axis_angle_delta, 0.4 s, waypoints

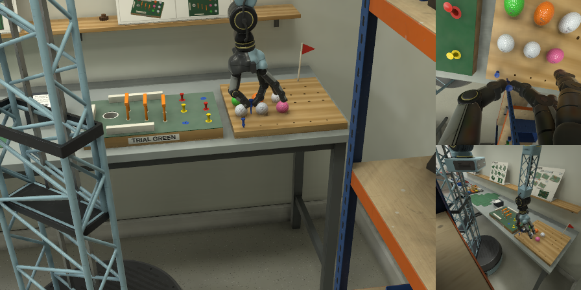R 513 -261 89, 7 -6 -100, 75 -65 9, 3, tips 0 -14 175, 30 99 175, 0 12 178, -30 99 175. Base. Camera -860 -1033 832, 73 48 -50, 53 -85 -3

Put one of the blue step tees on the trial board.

position: -2.5 3.7 1.6; rotation: 0.07 -0.03 1.00 10.3; gripper: 0.0; thumb: 0.0 0.8 -0.3; index: 0.0 -0.5 0.1; middle: 0.0 -1.3 -0.5; ring: 0.0 -0.5 0.1
base: 0.0 0.0 0.0
